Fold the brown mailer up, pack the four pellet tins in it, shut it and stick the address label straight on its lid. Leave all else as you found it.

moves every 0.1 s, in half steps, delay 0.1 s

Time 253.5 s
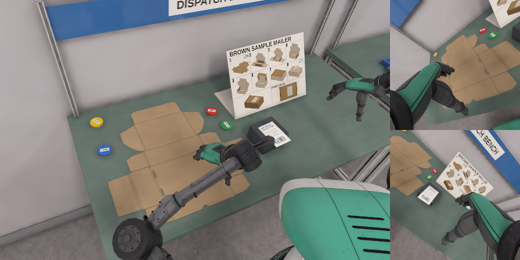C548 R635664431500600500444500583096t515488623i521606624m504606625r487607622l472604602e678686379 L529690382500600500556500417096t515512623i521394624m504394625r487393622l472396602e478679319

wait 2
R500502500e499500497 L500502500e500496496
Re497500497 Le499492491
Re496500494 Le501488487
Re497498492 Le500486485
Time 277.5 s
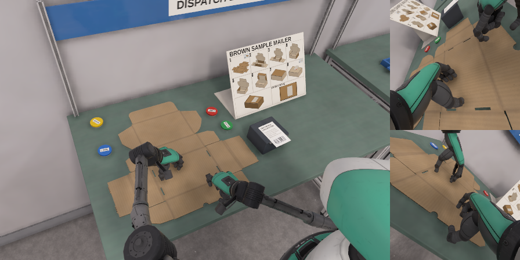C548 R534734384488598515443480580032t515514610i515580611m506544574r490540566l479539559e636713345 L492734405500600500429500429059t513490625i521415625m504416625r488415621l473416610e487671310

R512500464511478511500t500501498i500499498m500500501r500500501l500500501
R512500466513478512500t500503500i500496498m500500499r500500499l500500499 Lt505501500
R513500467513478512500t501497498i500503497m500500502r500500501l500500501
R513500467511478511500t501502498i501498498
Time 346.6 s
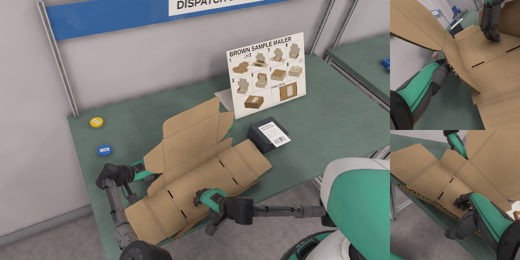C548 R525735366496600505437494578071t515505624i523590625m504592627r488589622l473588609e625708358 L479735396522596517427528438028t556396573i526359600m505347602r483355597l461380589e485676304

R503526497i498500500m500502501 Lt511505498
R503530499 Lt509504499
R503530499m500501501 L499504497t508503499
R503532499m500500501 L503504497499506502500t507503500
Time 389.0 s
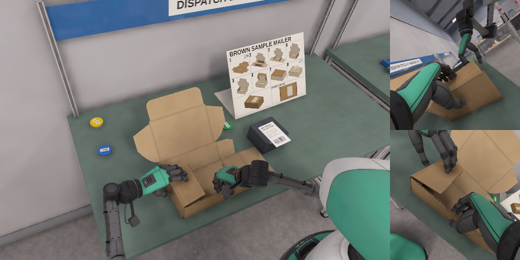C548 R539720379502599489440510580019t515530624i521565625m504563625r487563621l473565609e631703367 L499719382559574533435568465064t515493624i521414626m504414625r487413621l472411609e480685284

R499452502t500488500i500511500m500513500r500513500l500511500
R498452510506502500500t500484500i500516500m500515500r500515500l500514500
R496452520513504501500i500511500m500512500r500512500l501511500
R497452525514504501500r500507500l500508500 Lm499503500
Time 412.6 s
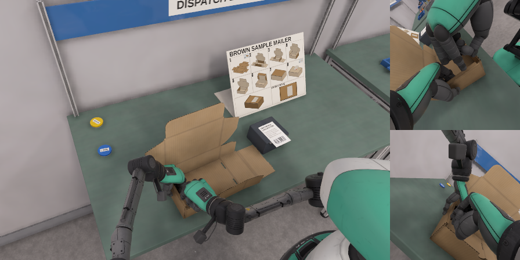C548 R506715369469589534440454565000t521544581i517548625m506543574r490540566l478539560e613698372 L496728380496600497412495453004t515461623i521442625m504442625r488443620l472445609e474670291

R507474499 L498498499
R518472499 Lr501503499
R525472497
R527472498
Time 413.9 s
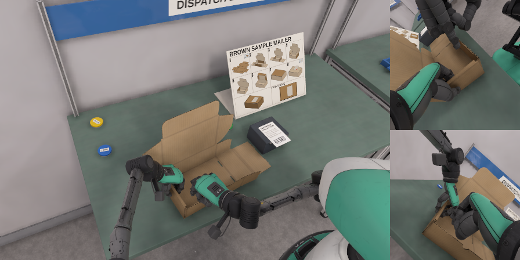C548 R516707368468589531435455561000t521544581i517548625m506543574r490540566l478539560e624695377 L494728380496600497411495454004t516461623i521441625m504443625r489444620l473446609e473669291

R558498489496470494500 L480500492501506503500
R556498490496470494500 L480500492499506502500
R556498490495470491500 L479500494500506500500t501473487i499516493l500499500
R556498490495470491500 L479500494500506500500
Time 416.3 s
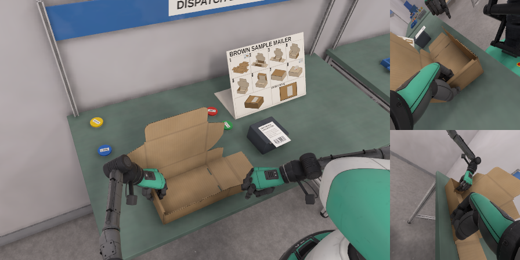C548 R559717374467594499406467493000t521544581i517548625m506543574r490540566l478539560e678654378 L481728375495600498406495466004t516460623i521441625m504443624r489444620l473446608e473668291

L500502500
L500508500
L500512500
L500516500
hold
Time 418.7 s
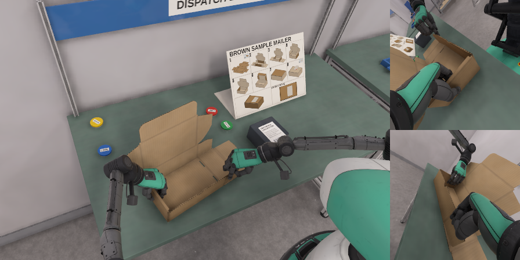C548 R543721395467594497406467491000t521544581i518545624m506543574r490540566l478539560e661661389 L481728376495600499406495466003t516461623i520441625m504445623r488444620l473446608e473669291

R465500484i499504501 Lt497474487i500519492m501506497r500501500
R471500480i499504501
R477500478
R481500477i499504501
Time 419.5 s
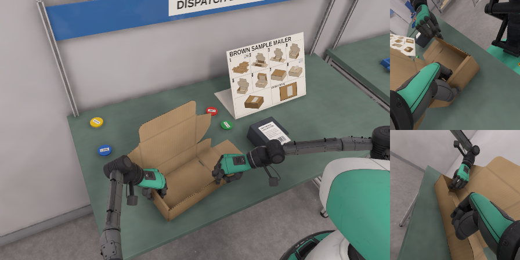C548 R536721389467594497406466492000t521544581i517550625m506543574r490540566l478539560e656663391 L481728376495600499406495466003t517461623i521440625m504445623r488445620l473446608e473669291

R500500500i500498499 Lt497480492i499514495m500504499r500501500
R504500500 L500514496t499493498i500505499m500502500
R507500499 L498512495t500501500i500499500m500499500r500499500
R510500497500498500500 L498510495t500501500r500498500l500498500
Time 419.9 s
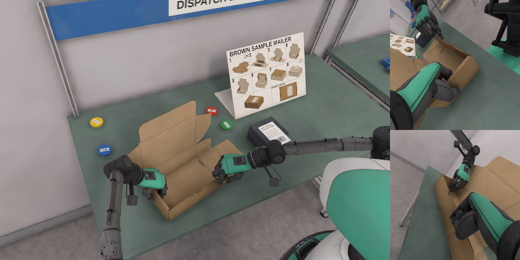C548 R537721389467594497406466492000t521543581i518545624m506543574r490540566l478539560e656663390 L481728376495600499406495466005t517462624i521439626m504444624r488446620l473446608e473669291

R512500498i500502501 L500506496t500499499i500501499m500500499r500499500l500499500
R512500498 L499500497t500499500i500501500m500500499r500499500l500499500
R510500496 L501496498t500502500i500498500m500497500r500497500l500497500
R510498496 L501494498t499511500i500491500m500489501r500490501l500491500
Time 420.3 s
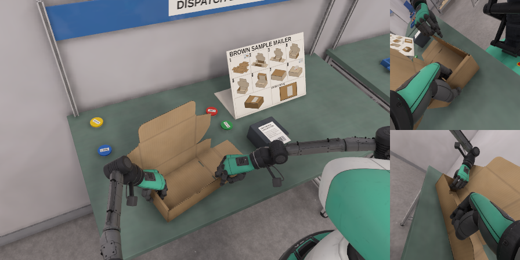C548 R539722388467594497406466491000t521544581i518547624m506543574r490540566l478539560e658662390 L481729375495600498406495466008t517463624i521438626m504443623r488444620l473444608e473669291

R513500499 L500492500t498507500i500496499m500494501r500494501l500492500
R520500504 L500490500t498510500i500493499m500492501r500491501l499488501
R527500509500502500500 L503486499t499504501i500498500l499493501
R532500511 L503482497t500508501i500493501m500491501r500490500l500489500
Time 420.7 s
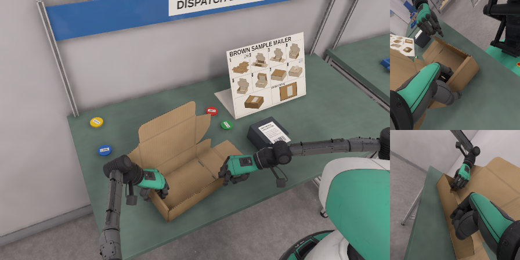C548 R543722389467594497406466491000t521544581i518547624m506543574r490540566l478539560e662661388 L481727375495600498406495466027t515474624i521431625m504433624r488434621l472432609e473669290

R532500511 L503482497t500503501i500498501m500496501r500495500l500496500
R532500513 L501482496t500507500i500493500m500492501r500492500l500492500
R532502513500502500500 L501480496500498500500t500502500i500500499m500499500r500498500l500499500
R532504522 L506468491501490496500t500507500i500495500m500494500r500494500l500494500
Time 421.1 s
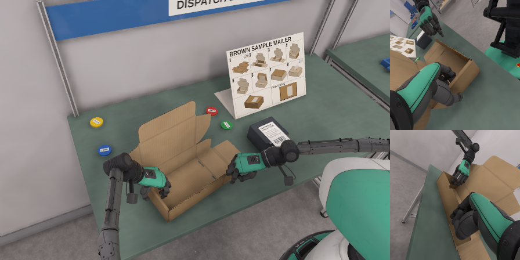C548 R550722391466594498406466492000t521544581i518547624m506543574r490540566l478539560e667659386 L481723374495600498406495466039t515480625i521425625m504426626r488426621l472424609e472667289

R533506530500502500500 L510456487503480493500t500502500i500501500m500499500r500499500l500499500
R532508534500502500500 L509450482504476489500t500506500i500495500m500495500r500495500l500494500
R530508532 L511452483504474489500
R520504521500502500500 L515466489503470493500t500503500m500497500e486488454
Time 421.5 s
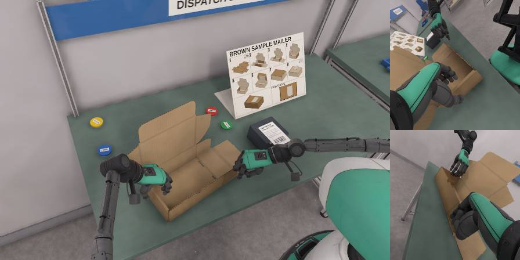C548 R556723398466594498406466493000t521544581i518547624m506543574r490540566l478539560e671658383 L484714371501600501413502452048t515485625i521422625m504422625r488422621l473419609e469666280

L520482493502468494500
L521490496503466497500
L522492494503466499500
R500500500 L522492494503466499500
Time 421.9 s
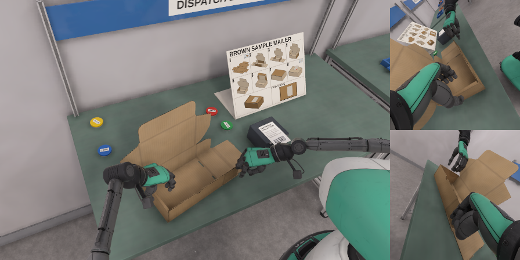C548 R557723399466594499406466494000t521544581i518547624m506543574r490540566l478539560e672658383 L488711370503600503427504432050t515486625i521421625m504421625r488421621l473418609e467664271

L522492494503466497500
L522492494503464497500
L522492494503468497500
L515494495501480498500
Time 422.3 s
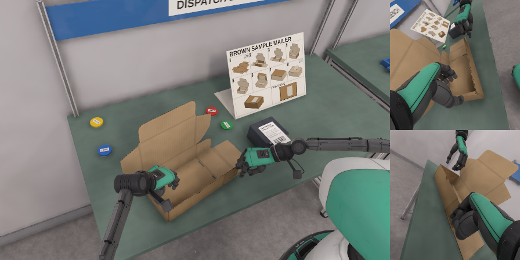C548 R557723399466594499406466494000t521544581i518547624m506543574r490540566l478539560e672658383 L492709369504600506446507416050t515486625i521421625m504421625r488421621l473418609e466663264

hold
L500498500500498500500
hold
L500500500
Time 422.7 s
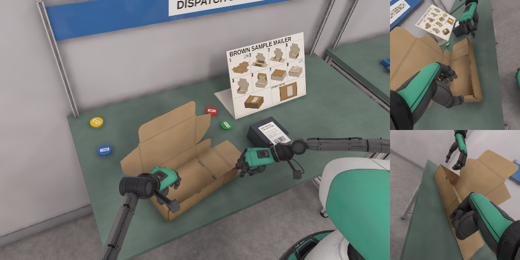C548 R557723399466594499406466494000t521544581i518547624m506543574r490540566l478539560e672658383 L493709369504600506449507414050t515486625i521421625m504421625r488421621l473418609e466663264

L500500500500498500500
L508498497503486499500
L517494494503474499500
L525492493503468499500
L524492494503466499500
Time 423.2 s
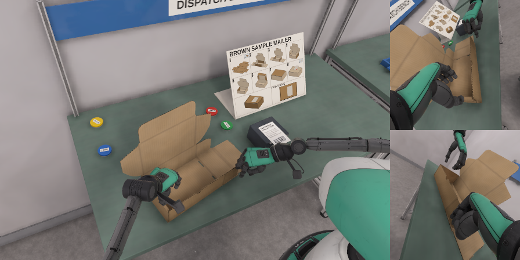C548 R557723399466594499406466494000t521544581i518547624m506543574r490540566l478539560e672658383 L495708368503600508460508409050t515486625i521421625m504421625r488421621l473418609e466662261

L522496498501464498500e499494493
L523500503501464498500
L521502506500464500500
L523504507500464500500
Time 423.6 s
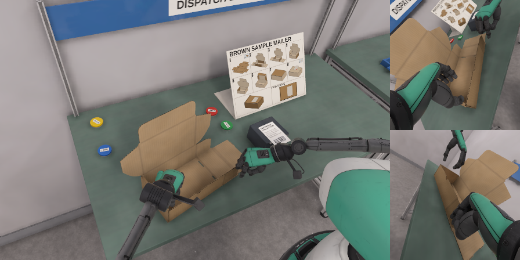C548 R557723399466594499406466494000t521544581i518547624m506543574r490540566l478539560e672658383 L500707368502600509484510402050t515486625i521421625m504421625r488421621l473418609e466662261

L523504507500464500500
L524504505500464500500
L524504505500464500500
L523502507500464500500
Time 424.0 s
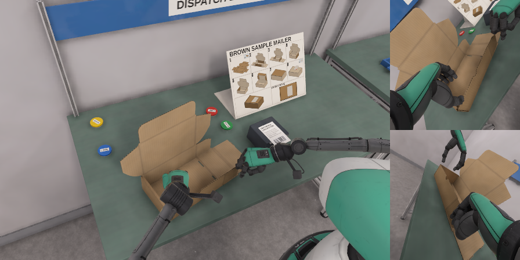C548 R557723399466594499406466494000t521544581i518547624m506543574r490540566l478539560e672658383 L504708369500600510510510401050t515486625i521421625m504421625r488421621l473418609e467666266

L523502507500464500500
L521504506499462502500
L522504504499462502500
L522506504500466500500t500499500i500501500m500501500r500501500l500501500
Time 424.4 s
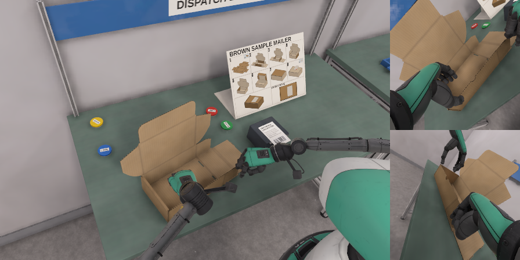C548 R557723399466594499406466494000t521544581i518547624m506543574r490540566l478539560e672658383 L509709371497600509536510407050t515486625i521421625m504421625r488421621l473418609e470672274

L517520505500472500500e516518536
L511538504499478502500t500498500i500502500m500502500r500502500l500502500
L507546505499482502500t500495500m500501500
L507548505500486500500t500498500i500502500m500502500r500502500l500502500
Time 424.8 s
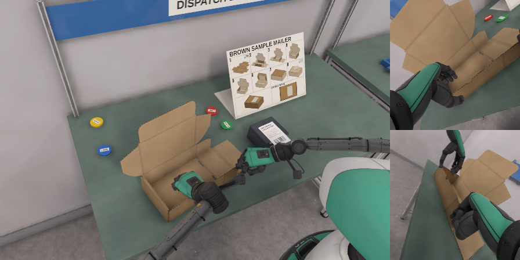C548 R557723399466594499406466494000t521544581i518547624m506543574r490540566l478539560e672658383 L512714372495600509553510416047t515484625i521422625m504422625r488422621l473420609e473677280

L505548504500492500500t500496500i500505500m500504500r500504500l500504500
L502546501500496500500t501492499r500506500l500506500
L500546500t500498500i500501500m500502500r500501500l500501500
L500544500t500496500i500504500m500505500r500504500l500505500
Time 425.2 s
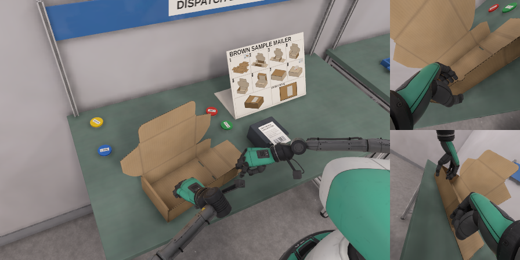C548 R557723399466594499406466494000t521544581i518547624m506543574r490540566l478539560e672658383 L512724372495600508558510419037t516478624i521427625m504426625r488427621l473424609e476681280

L500528500t500493498i500505499m500503499r500503500
L501510498t501480495i500511498m500506499
Lt499500500i500502500m500502500
Lt500496500i500502500m500502500
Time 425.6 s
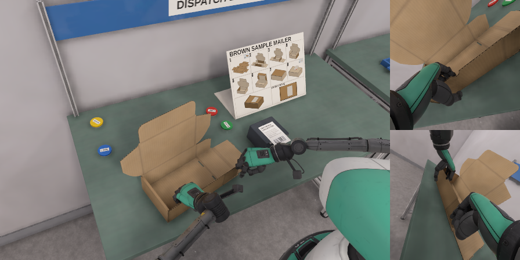C548 R557723399466594499406466494000t521544581i518547624m506543574r490540566l478539560e672658383 L513729372495600508558510419019t516466622i521434624m504431625r488430621l473428609e477682280

L500500500500502500500t499507503i500498502m500501501r500502500l500503500
L497500501500508500500t500500501i500502501m500504500r500504500l500505500
L497498503500514500500t500499501i500503500m500504500r500504500
L497498501t500497500i500506500m500505500r500504500l500505500
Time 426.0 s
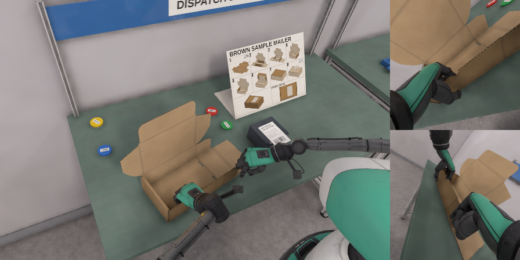C548 R557723399466594499406466494000t521544581i518547624m506543574r490540566l478539560e672658383 L512729372495600508555510417022t515471624i521433626m504434625r488432621l473432609e476681279

L498500499500504500500t500496500i500505500m500505500r500504500l500505500
Lt500496500i500504500m500505500r500504500l500505500
Li500506500m500505500r500504500l500505500
Lt500497500i500505500m500505500r500504500l500505500
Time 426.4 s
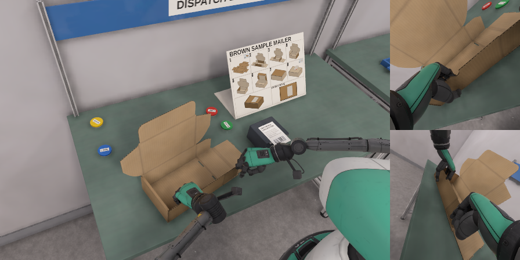C548 R557723399466594499406466494000t521544581i518547624m506543574r490540566l478539560e672658383 L512729372495600509552510415012t515466624i521439625m504440625r488437621l473437609e475681278

Lt500496500i500505500m500505500r500504500l500505500
Lt500496500i500506500m500505500r500504500l500505500
Lt500496500i500506500m500505500r500504500l500505500
Lt500496500i500501499m500505500r500504500l500504500
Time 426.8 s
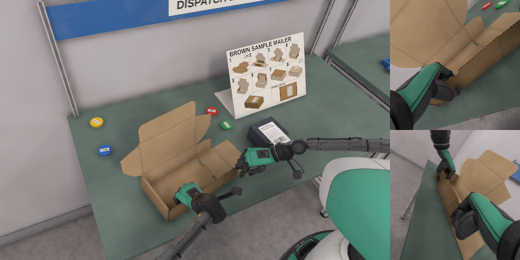C548 R557723399466594499406466494000t521544581i518547624m506543574r490540566l478539560e672658383 L512729372495600509552510415002t515462624i521445626m504445625r488442621l473443609e475681278

Lt500498499i500504498m500500499r500506500l500505500
L500506500t501484494i499510496m500503498r500508500l500505500
L500512500t503472486i498518493m500506496
L500514500t505466482i498520491m501508496
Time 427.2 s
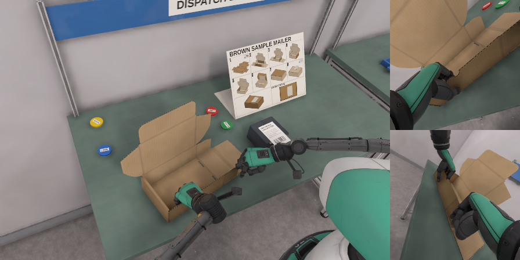C548 R557723399466594499406466494000t521544581i518547624m506543574r490540566l478539560e672658383 L512730373495600509552510415000t515460624i521447626m504448625r488449622l473449610e476681278

L500516500r501505498
L498516499t505468483i502521490m501508496r501506497l500502499
hold
hold
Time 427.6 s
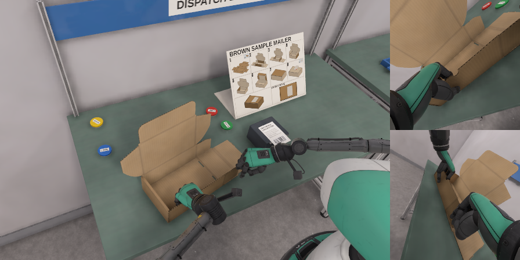C548 R557723399466594499406466494000t521544581i518547624m506543574r490540566l478539560e672658383 L512730372495599509552511415000t516459623i520447626m505448624r487450622l472451609e476682278

R496502509
R493502517498498499500 L500516500
R491502522e487500510
R493502523501498498500
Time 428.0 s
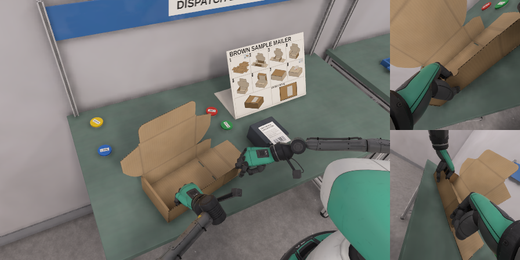C548 R557723400466594498406466493000t521544581i518547624m506543574r490540566l478539560e670658384 L512730372495599509551511415000t515459623i520447626m505448624r487450622l472451609e476682278

R491500522501498498500
R489500522500496500500
R487502523
R487502521500498500500
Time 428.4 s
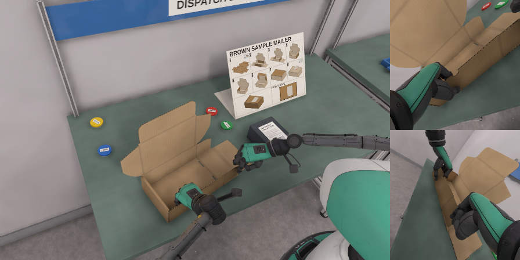C548 R555724405467594497406467491000t521544581i518547624m506543574r490540566l478539560e667659385 L512730372495599509551511415000t515459623i520447626m505448624r487450622l472451609e476682278

R484500519500498500500
R484500519500498500500i499501500
R481500516500498500500
R481500516500498500500
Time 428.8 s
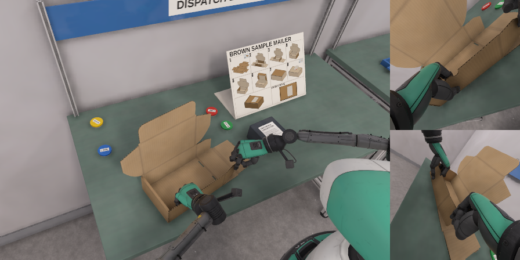C548 R552724408467594497406467490000t521544581i518546624m506543574r490540566l478539560e664661387 L512730373495599509551511415000t515459623i520447626m505448624r487450622l472451609e476682278

R477498514500496500500
R476498512500496500500
R477498510500496500500
R477500508500496500500
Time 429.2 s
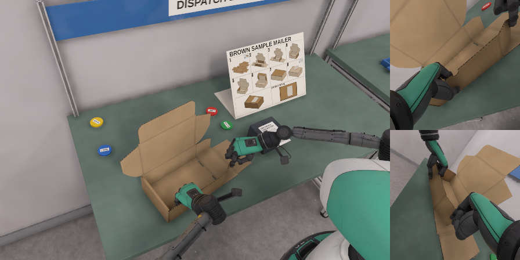C548 R548723410467594496407467487000t521543581i518545623m506543574r490540566l478539560e660663389 L512730373495599509551511415000t515459623i520447626m505448624r487450622l472451609e476682278

R485500505
Ri499504501
hold
Ri499505502
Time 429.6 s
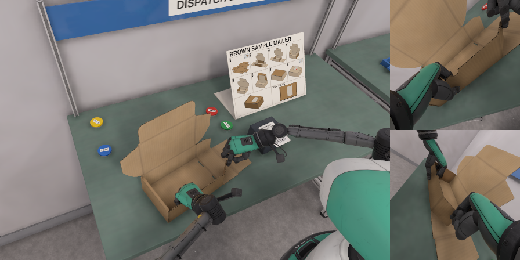C548 R545723411467594495407467486000t521543581i518545623m506543574r490540566l478539560e658663389 L512730373495599509551511415000t515459623i520447626m505448624r487450622l472451609e476682278

hold
Ri499505502
R499502504i499506502
R498504506
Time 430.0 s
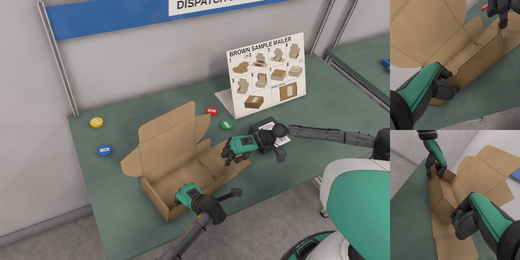C548 R546723411467594495407467486000t521544581i517548625m506543574r490540566l478539560e658663389 L512730373495599509551511415000t515459623i520447626m505448624r487450622l472451609e476682278

hold
hold
Ri500501500
hold
R493500501500498500500
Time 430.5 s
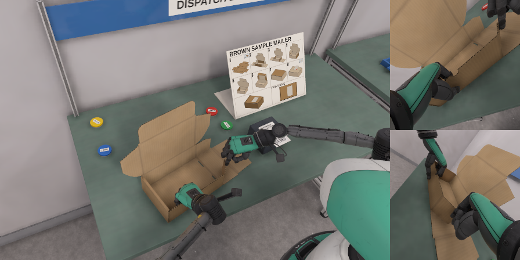C548 R545723411467594495407467486000t521544581i517550625m506543574r490540566l478539560e658664389 L512730373495599509551511415000t515459623i520447626m505448624r487450622l472451609e476682278

R484500502i500501500
R476500501500498500500
R474500500500498500500i499500500
R475500498500498500500
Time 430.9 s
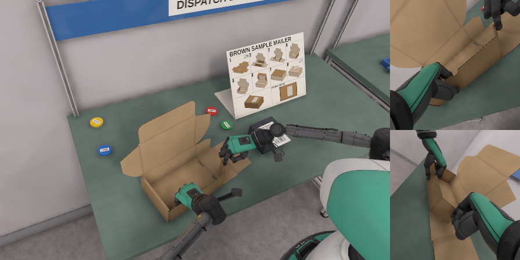C548 R542723411467594495407466485000t521544581i517549624m506543574r490540566l478539560e654665391 L512730373495599509551511415000t515459623i520447626m505448624r487450622l472451609e476682278

R477500497500498500500
R477500493500498500500i500499500
R477498493500498500500
R478498491500498500500
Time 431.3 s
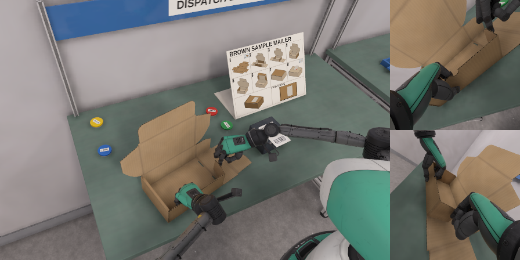C548 R538723410467594495407466483000t521544581i517548625m506543574r490540566l478539560e651666392 L512730373495599509551511415000t515459623i520447626m505448624r487450622l472451609e476682278

R483498489
R484500487
R484500487i499502500
R484500487e490492504
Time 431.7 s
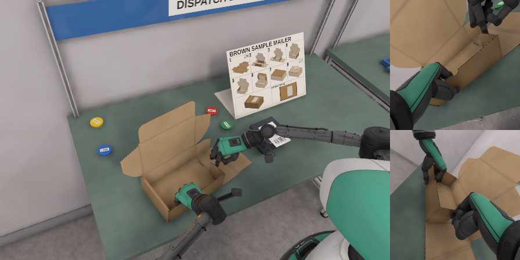C548 R534723407467594494407466483000t521544581i517547624m506543574r490540566l478539560e648666392 L512730373495599509551511415000t515459623i520447626m505448624r487450622l472451609e476682278

R487500488
R488498487i499502501
R491502486i500500501
R491500486
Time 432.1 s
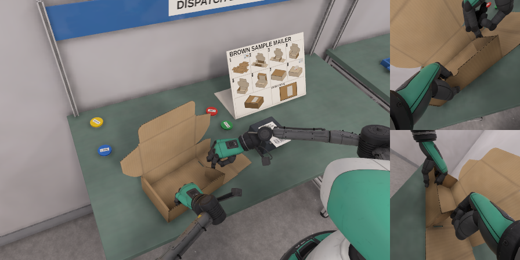C548 R531722404467594495407466483000t521544581i517549625m506543574r490540566l478539560e647664393 L512730373495599509551511415000t515459623i520447626m505448624r487450622l472451609e476681278

R492502488i500499499
R492500488
R494500487
R496500490
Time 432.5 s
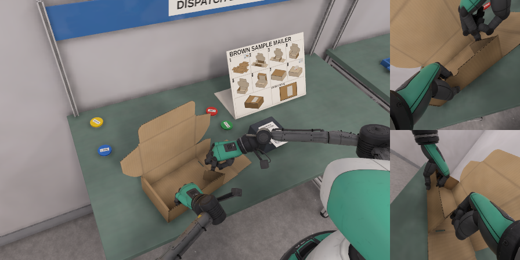C548 R530722402467594495407466483000t521544581i518546624m506543574r490540566l478539560e647664393 L512730373495599509551511415000t515459623i520447626m505448624r487450622l472451609e476681278

hold
Ri499503501
hold
Ri499504501
R498502499501498498500i499504501
